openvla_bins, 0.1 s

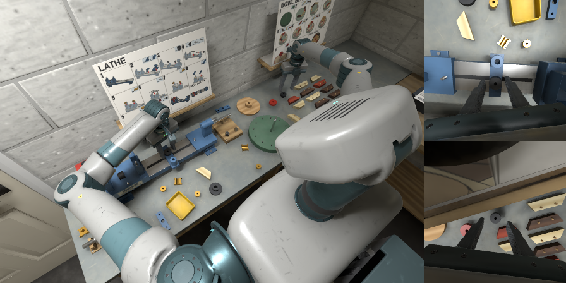R 429 -310 1275, -2 58 81, 99 -12 11, 59. L -198 44 978, -2 57 82, -69 59 -43, 51. Base. Camera 926, 1 -58 -82

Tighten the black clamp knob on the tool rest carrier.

128 128 128 128 128 128 118 128 128 128 128 115 109 101 128 128 128
